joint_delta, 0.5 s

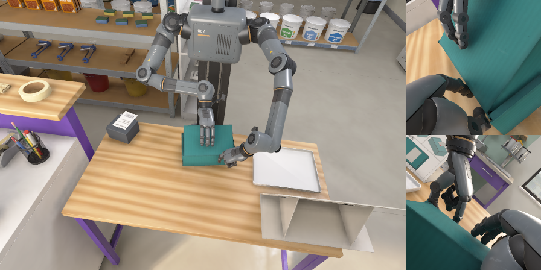R joints 39 31 -65 113 5 -78 71, 535 32 909, 16 3 -99, 97 19 16, 93, tips 17 -7 123, 29 102 124, 6 103 124, -18 102 121. L joints 83 38 -124 45 -14 59 89, 630 157 853, -15 15 -98, -8 98 17, 3, tips 35 -56 109, 29 -109 121, 6 -41 64, -13 -37 59. Torso joints 675. Base. Camera 1311 75 1752, -68 -6 -73, -13 99 3

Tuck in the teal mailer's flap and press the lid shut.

R491503491499474513510497t500503500i500500500m500500500r500500500 L500499500499500501499501t500500500i500499500m500500501r500500500 B500500500
